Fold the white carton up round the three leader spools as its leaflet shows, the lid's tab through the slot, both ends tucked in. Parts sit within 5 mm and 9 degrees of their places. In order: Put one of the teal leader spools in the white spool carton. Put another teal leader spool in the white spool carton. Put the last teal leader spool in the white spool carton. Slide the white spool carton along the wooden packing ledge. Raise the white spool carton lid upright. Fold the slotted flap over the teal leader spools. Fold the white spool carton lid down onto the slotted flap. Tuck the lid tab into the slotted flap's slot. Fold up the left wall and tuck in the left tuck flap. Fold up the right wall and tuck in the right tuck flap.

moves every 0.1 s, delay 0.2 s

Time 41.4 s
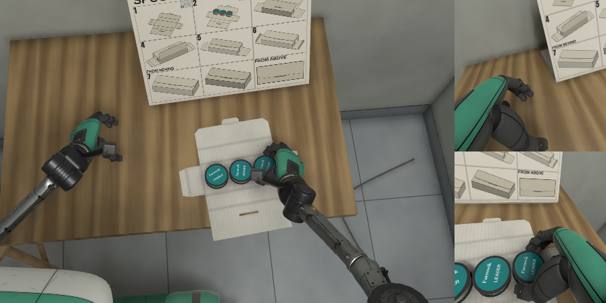C569 R524806356458589517538500592063t516509624i524586625m506587625r490542557l478541551e566716261 L435790367539591515525505403073t515497624i524409626m506409625r490459566l479461560e361766279

Rr500500503l501499506
Rr500501504 Lt500502500i499497500m500505499
Rr500501504l500499503 Lt500506500i496492500m499523491
Rr500500502l500500502 Lt501511499i494488499m499542470
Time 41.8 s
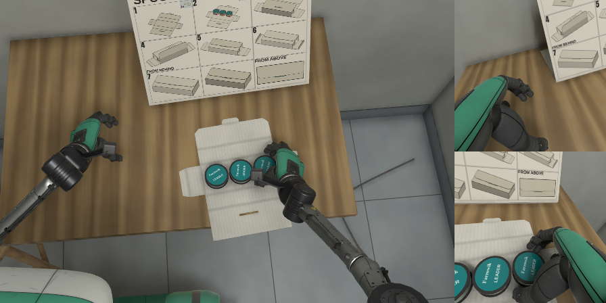C569 R524806356458589517538500592069t516505624i524589625m506589625r490540562l479539557e566716261 L435790367539591515525505403073t515497624i524409626m506409625r490459566l479461560e361766279

Rr500500502 Lt500512499i493489498m500539456
R500500500r500499501 Lt500509499m501521464
hold
Lm500502493
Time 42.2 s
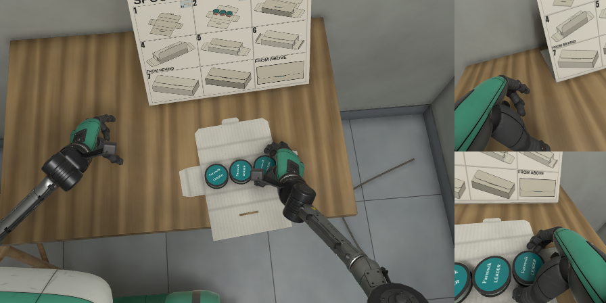C569 R524806356458589517538500592069t515505624i524589625m506589625r490541565l478539560e566716261 L435790367539591515525505403070t515510624i517395624m506454588r490459566l479461560e361766279

Lm500500496
R500499500t500498500i500502500m500502500 L501500499t501493502i500502501
R500494500 L508501496t500490502i499508502
R498488501500499500500t499500500i500499500m500499500 L518502493500501499500t500492501i499511502
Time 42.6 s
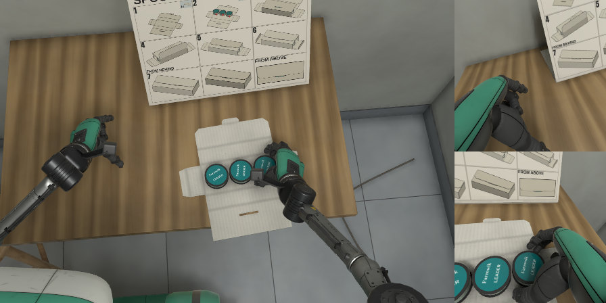C569 R524806356458589517538500592069t515505624i524589625m506589625r490540566l478539560e566716261 L435790367539591515525505403072t515512623i515394624m506457575r490459566l479461560e361766279

R487483503499497499500t500506500i500496500m500497500r500500499l500500499 L530504488499502498500t500496500i500510500
R474481506498496499500t500502500i500498500m500498500r500500501l501500500 L537505485499502498500t500497500i500498499
R462484510497494498500t500504500i500495500m500495500 L541504483499502498500t500497500i500496498
R457489511496492498500i500498500m500498500r500501500 L541504483499502498500t500499500i500497499e523504502
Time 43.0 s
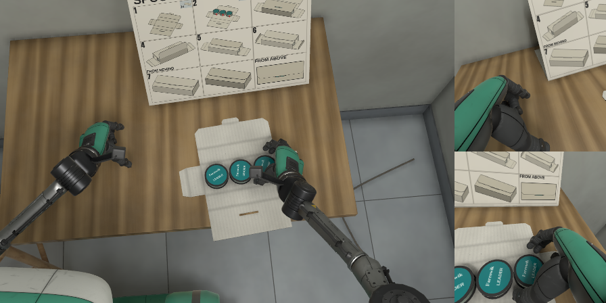C569 R521800357458590515536501593066t515506625i524588625m506588625r490540565l478539559e566715262 L444791363541590513523504403055t515502625i515409627m506456575r490459566l479461560e367769278

R470494507t500506500i500496500m500497500r500500497l500500498 L541505483499502498500t500496501i500505501m500500498r500500499l500499498e523503502
R489497502499498500500t500499500i500499500m500499500r500500499l500499500 L541506483499502498500t500499500i500501500m500500499r500501501l501500500e525503500
Rt500504500i500497500m500497500l500500499 L542507482499502498500t500498500i500502500r500501500e526504498
Rt500499500i499500500m500499500r500500502l500500501 L540508483500502498500t500496500i500504500m500500498r500500498l500500498e525503498
